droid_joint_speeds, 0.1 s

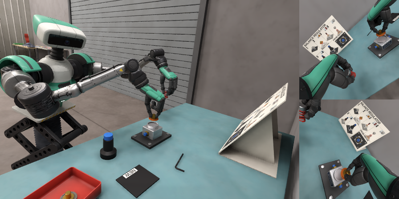R joints 97 30 -62 79 60 -80 28, 679 -106 115, 0 0 -100, 97 26 0, 2, tips 15 35 125, 16 59 125, 7 45 65, -10 42 58, -22 42 52. L joints 99 32 -57 75 70 -81 10, 675 132 153, 0 0 -100, -88 47 0, 15, tips 15 -30 124, 21 -60 126, 4 -60 126, -12 -53 122, -28 -55 109. Torso joints 155. Camera 849 -761 399, -27 91 -31, 95 31 7

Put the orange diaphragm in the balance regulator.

[-0.11, 0.00, -0.03, 0.07, -0.08, 0.07, 0.07, 1.00, 0.000, 0.000, 0.000, 0.000, 0.000, 0.000, 0.000, 0.000, 0.000, 0.000, 0.000, 0.000, 0.000, 0.000, 0.000, 0.00, 0.00, 0.00, 0.00, 0.00, 0.00, 0.00, 1.00, 0.000, 0.000, 0.000, 0.000, 0.000, 0.000, 0.000, 0.000, 0.000, 0.000, 0.000, 0.000, 0.000, 0.000, 0.000, 0.000]
